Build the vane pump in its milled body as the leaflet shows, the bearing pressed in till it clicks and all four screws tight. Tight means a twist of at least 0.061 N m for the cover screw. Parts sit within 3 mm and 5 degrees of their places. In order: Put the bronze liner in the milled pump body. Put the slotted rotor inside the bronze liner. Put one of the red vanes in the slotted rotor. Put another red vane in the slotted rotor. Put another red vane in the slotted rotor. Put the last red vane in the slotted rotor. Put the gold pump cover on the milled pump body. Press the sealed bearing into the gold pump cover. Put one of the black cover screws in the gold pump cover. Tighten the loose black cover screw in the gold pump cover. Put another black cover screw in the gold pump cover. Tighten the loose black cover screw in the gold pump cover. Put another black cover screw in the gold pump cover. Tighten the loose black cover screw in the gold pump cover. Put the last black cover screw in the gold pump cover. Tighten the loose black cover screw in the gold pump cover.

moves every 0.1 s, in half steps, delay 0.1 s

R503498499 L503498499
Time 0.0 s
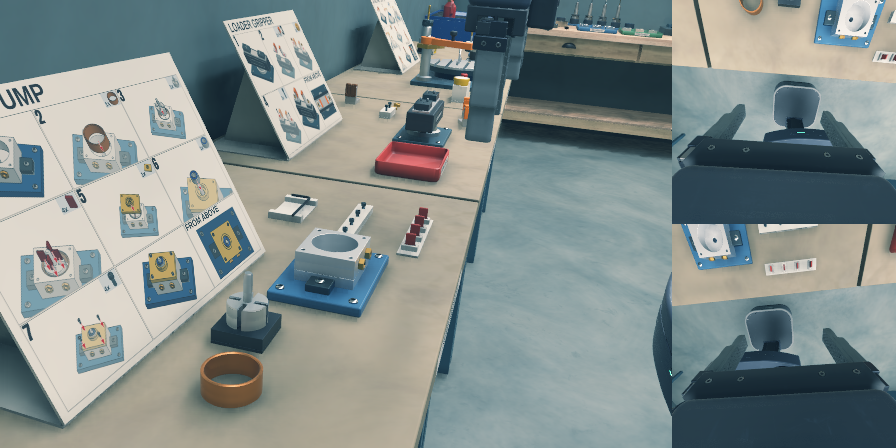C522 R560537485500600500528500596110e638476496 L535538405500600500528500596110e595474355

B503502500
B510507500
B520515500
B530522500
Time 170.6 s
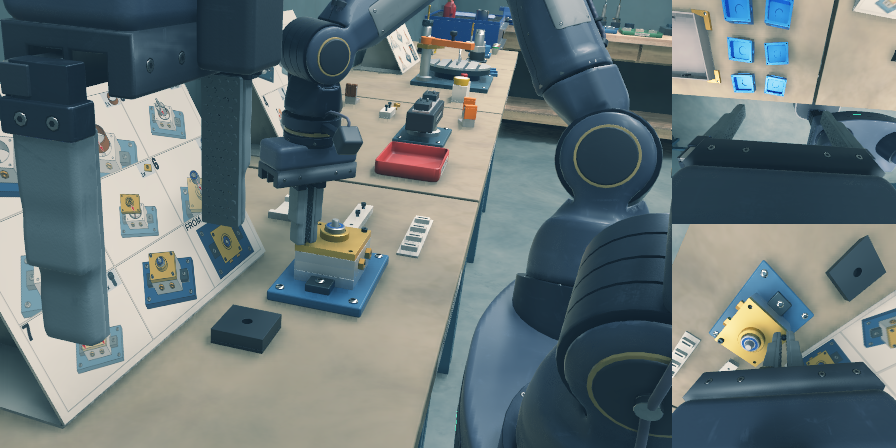C522 R495588451499600502412500452007e551487485 L483537320500600500527500596110e561477313

R502498501500608500500
R502498501500608500500e498492485
R502498501502606501500
R502498501502610501500
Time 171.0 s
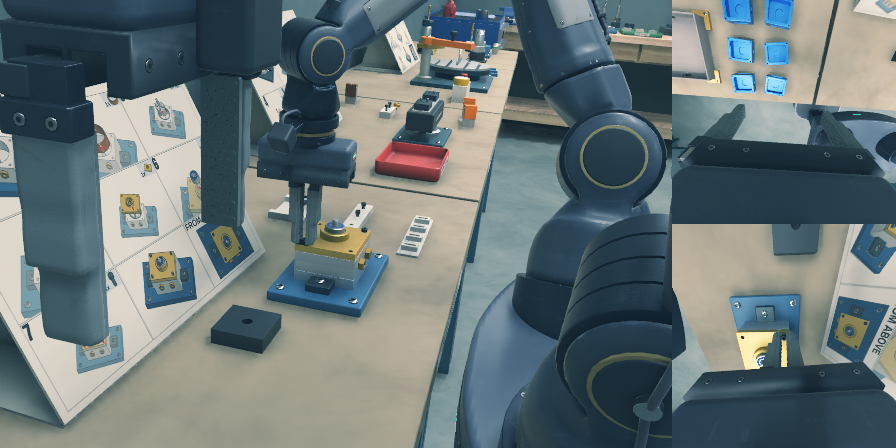C522 R495588451501600502405500531007e551485481 L483537320500600500527500596110e561477313

R503498499500610500500
R502498501500606500500
R502496501500608500500
R502496501502608501500
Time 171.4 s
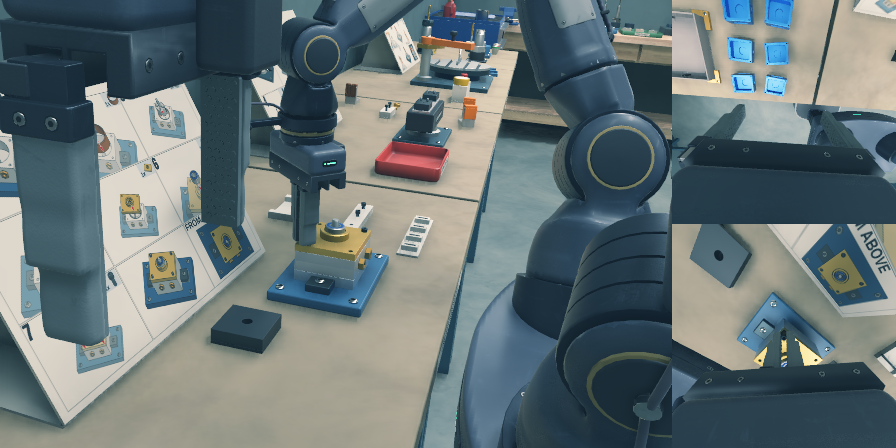C522 R495589451503600501459500591007e551483476 L483537320500600500527500596110e561477313

R502496501502608501500
R502496501502608501500
R502496501500610500500
R502496501499608502500
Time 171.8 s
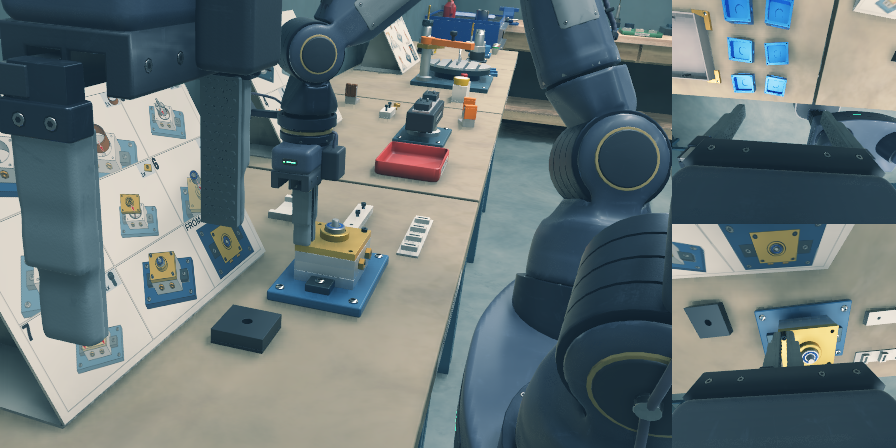C522 R495589451503600499540500592007e551481472 L483537320500600500527500596110e561477313

R502496501502608501500
R502496501502610501500
R502496501500608500500
R502496501500608500500e504494486
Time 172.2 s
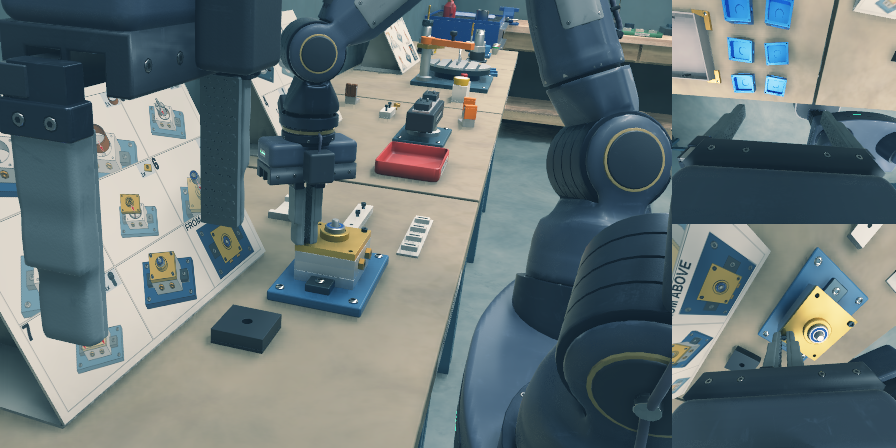C522 R495589451501600498594500534007e552479467 L483537320500600500527500596110e561477313

R501496503500610500500
R501498503502608501500
R503498502502606501500
R502498504500608500500
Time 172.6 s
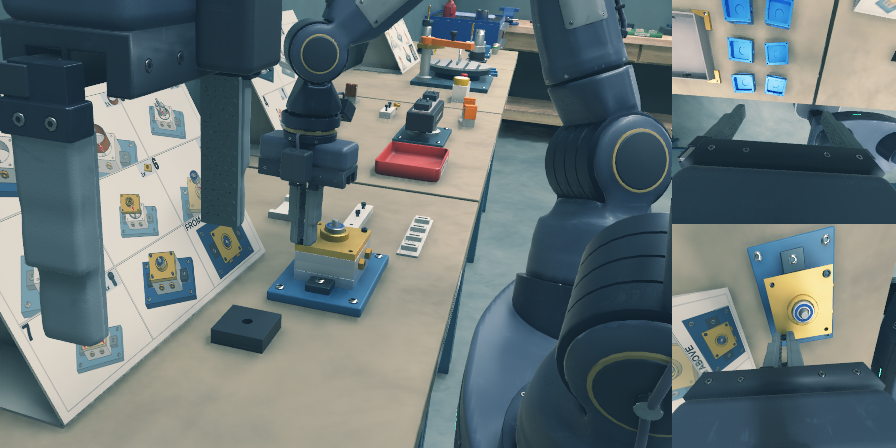C522 R495589451499600497589500454007e552477463 L483537320500600500527500596110e561477313

R502498504500602500515
R502498504501566498508
hold
R503498502502502501500
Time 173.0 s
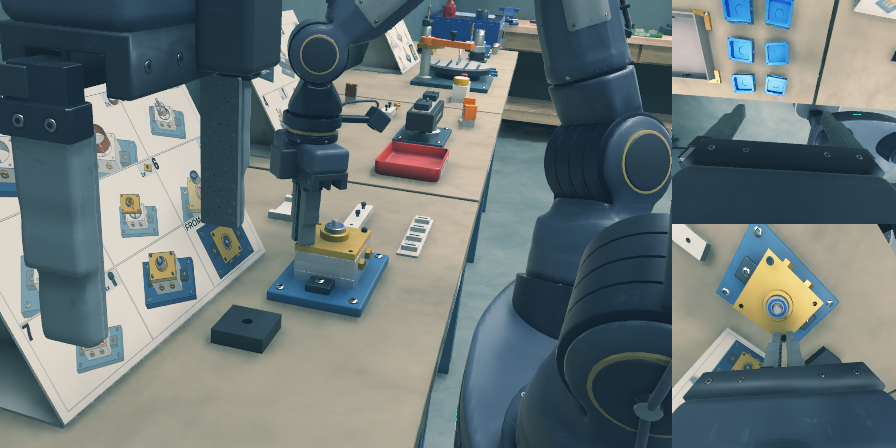C522 R495589451498600498547499412007e553476458 L483537319500600500527500596110e561477313

hold
hold
hold
hold
R503498499500454500500
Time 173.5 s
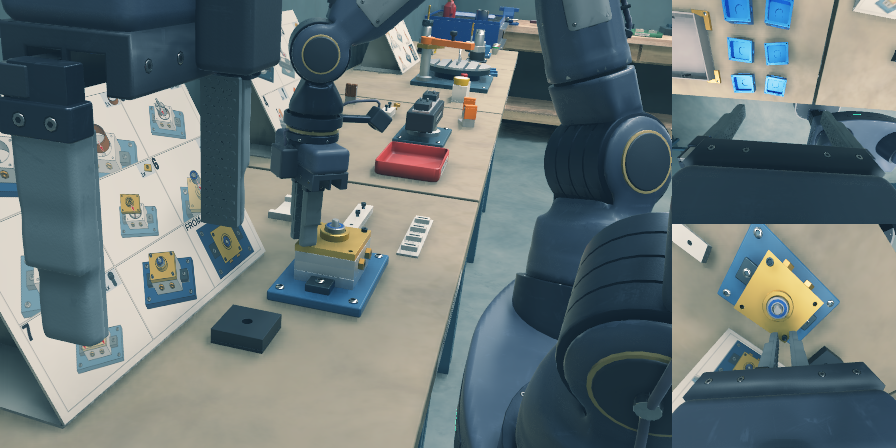C522 R495588451498600499547500412015e553476457 L483537320500600500527500596110e561477313

R503496499500408500500
R501496503500392500500
R502496501500392500500
R502496501500390500500
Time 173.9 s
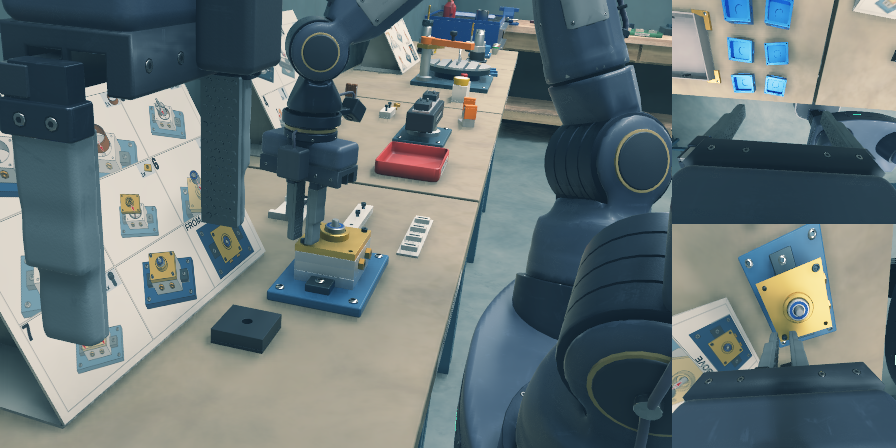C522 R495588451499600498591500458015e553477461 L483537320500600500527500596110e561477313

R502496501500390500500
R503496499500394500500
R503496499500392500500
R503496499500392500500
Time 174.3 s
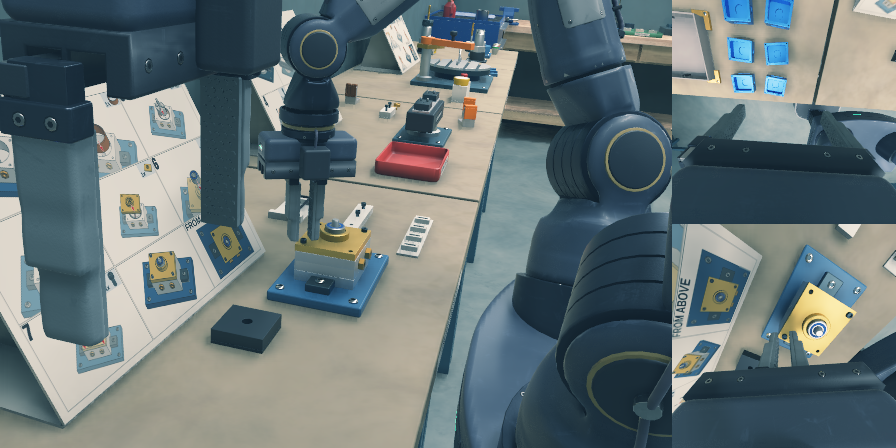C522 R494587451501600498592500538015e553478467 L483537320500600500527500596110e561477313

R503498499500390500500
R502498501500392500500
R502498501500392500500
R502498501500390500500e496512526
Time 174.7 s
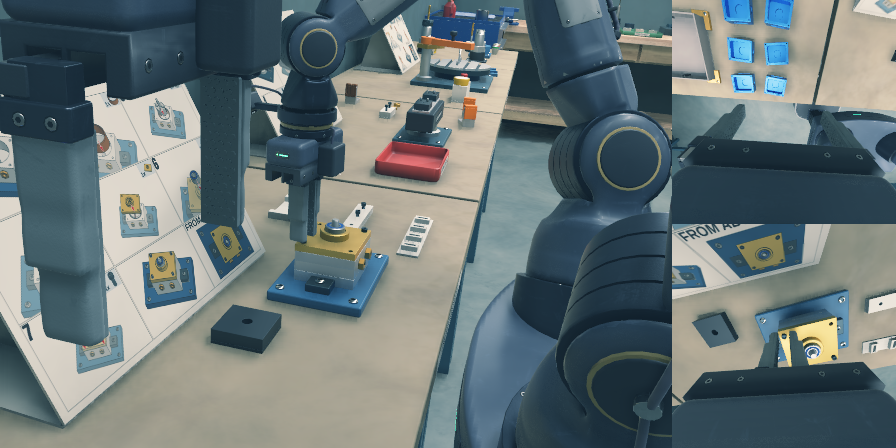C522 R494587451502600499534500594015e552480471 L483537320500600500527500596110e561477313

R504498500500392500500
R503498502500392500500
R502500501500392500500
R502500501500392500500
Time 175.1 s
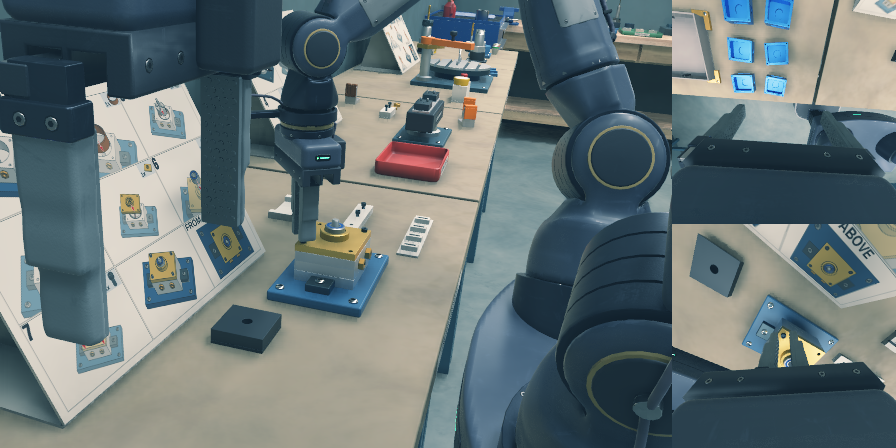C522 R495587451502600501445500583015e551483477 L483537320500600500527500596110e561477313

R502500501500392500500
R500498500500392500500
R501498498500392500500
R503500499500390500500
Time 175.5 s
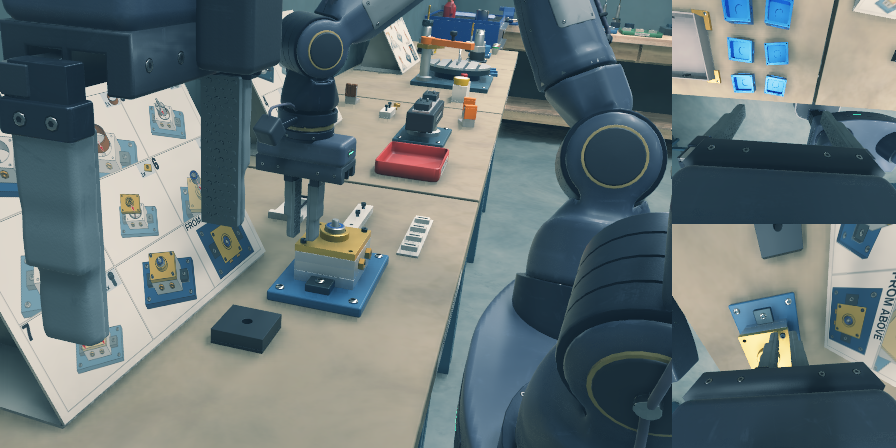C522 R494587451501600502401500516015e551485481 L483537320500600500527500596110e561477313

R503500502500392500500
R502498501500392500500
R502498501499392502485
R503498499499390502500
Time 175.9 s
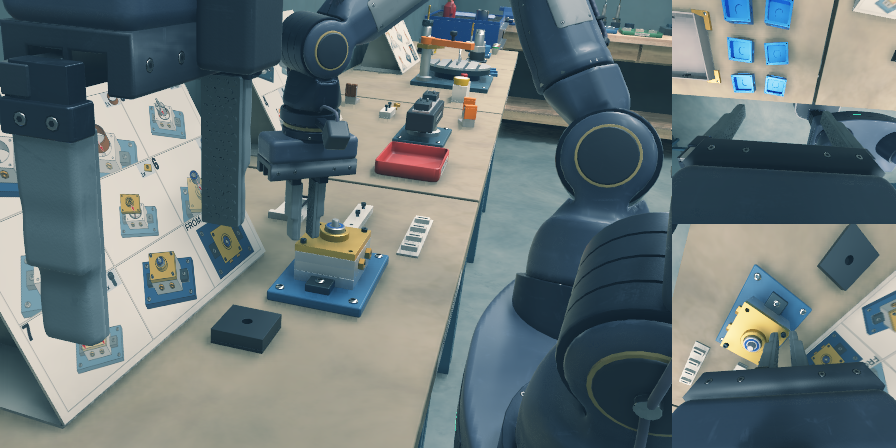C522 R495587451499600502422500438015e552487485 L483537320500600500527500596110e561477313

R503498499500392500500e501518529
R502498501500394500500
R501500503500390500500
R501500498500392500500
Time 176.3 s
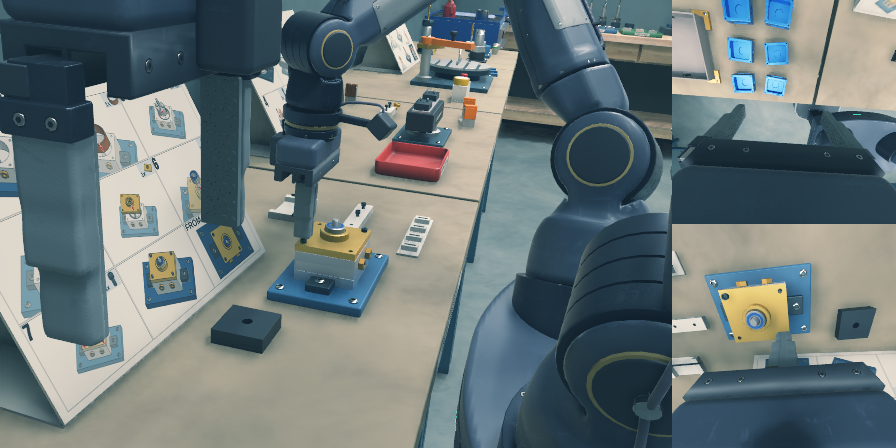C522 R494587452498600500492500400000e552491491 L483537320500600500527500596110e561477313

R502498497500398500500
R503498499499438502500
hold
R503500499500498500500
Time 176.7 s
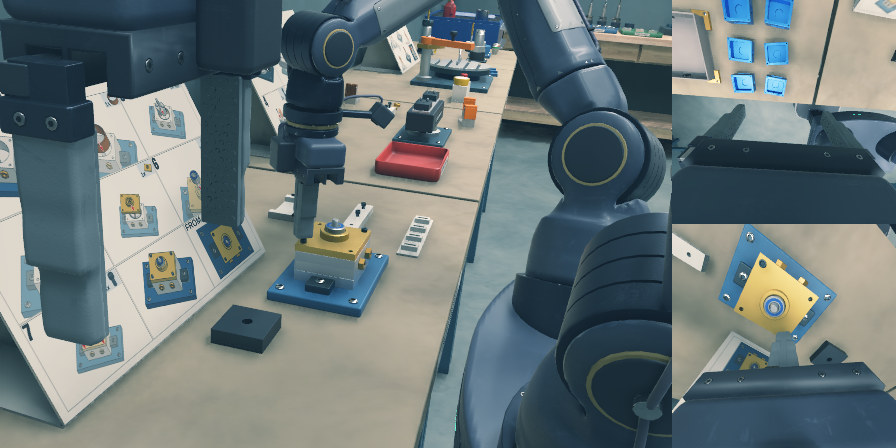C522 R495587451497600499540500408000e552494495 L483537320500600500527500596110e561477313

hold
hold
R502504501
R502510501
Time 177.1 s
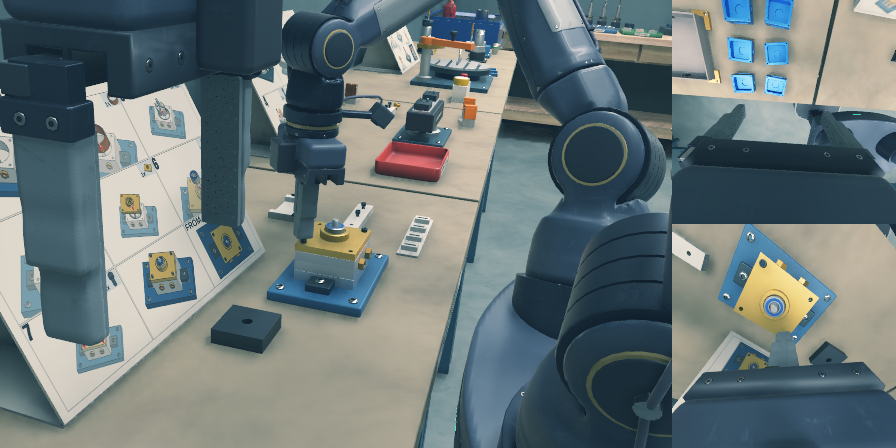C522 R494587451498600499539500408000e552494494 L483537320500600500527500596110e561477313

R503514499
R501516498500506500500
R500520500500538500500
R500524500498574499500
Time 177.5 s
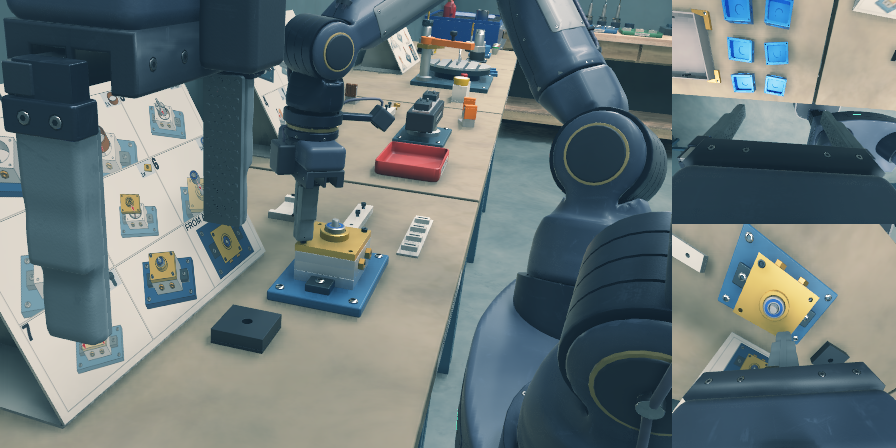C522 R495588451497600500529500404000e551493494 L483537320500600500527500596110e561477313

R500524500498592499500
R500524500500594500500
R500526500499592502500
R500526500499594502500
